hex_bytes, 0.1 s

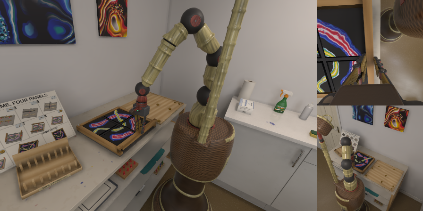R -61 579 789, 0 100 0, 85 0 -52, 23. Base. Camera 1515, 5 45 89, 99 -10 0

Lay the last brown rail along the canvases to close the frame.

80480781A800800800E8D800800800
